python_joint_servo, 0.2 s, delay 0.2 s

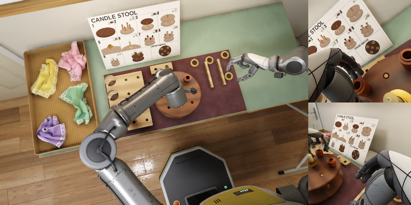R joints 47 75 -47 99 -69 45 -167, 590 -220 202, -20 54 -82, 94 34 0, 48, tips 13 19 134, 25 83 136, 6 83 135, -11 44 71. L joints 95 48 -92 97 -118 65 -101, 659 87 146, 1 5 -100, -100 0 -1, 56, tips 13 -15 134, 26 -87 136, 6 -87 136, -11 -43 71. Torso joints 681. Base. Camera 423 217 1087, 17 -6 -98, -30 -95 0
right.servo_j([0.812, 1.315, -0.818, 1.732, -1.204, 0.786, -2.923])
right.gripper.move(0.048)
right.move_thumb(0.013, 0.019, 0.134)
right.move_index(0.025, 0.083, 0.136)
right.move_middle(0.006, 0.083, 0.135)
right.move_ring(-0.011, 0.044, 0.071)
left.servo_j([1.650, 0.830, -1.600, 1.699, -2.066, 1.140, -1.761])
left.gripper.move(0.056)
left.move_thumb(0.013, -0.015, 0.134)
left.move_index(0.026, -0.087, 0.136)
left.move_middle(0.006, -0.087, 0.136)
left.move_ring(-0.011, -0.043, 0.071)
torso.move(0.681)
base.move(0.000, 0.000, 0.000)

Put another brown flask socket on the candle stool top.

right.move_index(0.026, 0.084, 0.135)
left.servo_j([1.683, 0.854, -1.584, 1.708, -2.022, 1.158, -1.790])
left.gripper.move(0.055)
left.move_thumb(0.013, -0.016, 0.134)
left.move_ring(-0.011, -0.044, 0.071)
